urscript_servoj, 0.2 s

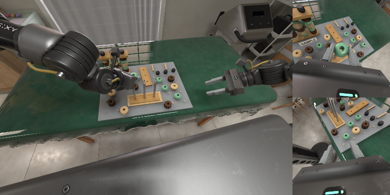R joints 100 102 -105 128 -46 25 -121, 357 -391 174, 33 69 -65, 90 -43 0, 54. L joints 110 10 -103 133 -58 -41 -15, 463 -42 231, 55 -53 -64, -69 -72 0, 42. Torso joints 675. Camera 118 -17 591, 52 -13 -84, -24 -97 0
servoj([1.7489, 1.7801, -1.8263, 2.2353, -0.8058, 0.4320, -2.1046]) # right
rq_move(129) # right
servoj([1.9130, 0.1663, -1.7967, 2.3177, -1.0205, -0.7156, -0.2626]) # left
rq_move(158) # left
set_torso([0.675])

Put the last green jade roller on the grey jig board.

servoj([1.7505, 1.7821, -1.8231, 2.2362, -0.8094, 0.4341, -2.1040]) # right
servoj([1.7793, 0.4192, -1.7023, 2.3453, -0.8593, -0.5987, -0.7438]) # left
rq_move(164) # left
set_torso([0.674])
